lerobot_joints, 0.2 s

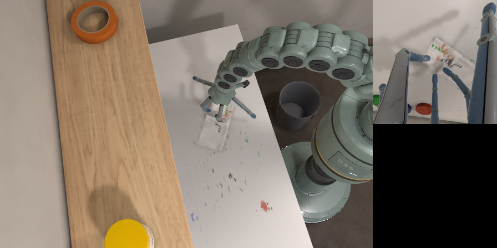R joints 78 19 -2 22 4 10 -75, 155 -511 41, 3 -11 -99, 100 -5 3, 46, tips 0 -30 191, 139 -45 165, 17 24 192, -17 24 192, -137 -45 167. Torso joints 293. Camera 648 -246 1341, -27 -24 -93, -53 84 -6
{"j1.pos": 78.2, "j2.pos": 19.2, "j3.pos": -2.0, "j4.pos": 21.6, "j5.pos": 4.2, "j6.pos": 9.9, "j7.pos": -75.4, "grip.pos": 25, "thumb_x.pos": 0.0, "thumb_y.pos": -29.8, "thumb_z.pos": 191.3, "index_x.pos": 138.9, "index_y.pos": -45.1, "index_z.pos": 165.0, "middle_x.pos": 17.2, "middle_y.pos": 23.6, "middle_z.pos": 191.7, "ring_x.pos": -17.1, "ring_y.pos": 23.5, "ring_z.pos": 191.5, "little_x.pos": -137.2, "little_y.pos": -44.6, "little_z.pos": 166.7, "t1.pos": 292.6}

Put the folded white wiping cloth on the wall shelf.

{"j1.pos": 78.2, "j2.pos": 19.5, "j3.pos": -2.0, "j4.pos": 21.5, "j5.pos": 4.1, "j6.pos": 9.7, "j7.pos": -75.4, "grip.pos": 26, "thumb_x.pos": 0.0, "thumb_y.pos": -29.4, "thumb_z.pos": 191.2, "index_x.pos": 139.1, "index_y.pos": -44.9, "index_z.pos": 165.3, "middle_x.pos": 17.9, "middle_y.pos": 23.6, "middle_z.pos": 191.8, "ring_x.pos": -17.8, "ring_y.pos": 23.5, "ring_z.pos": 191.6, "little_x.pos": -139.8, "little_y.pos": -45.8, "little_z.pos": 164.0, "t1.pos": 292.6}
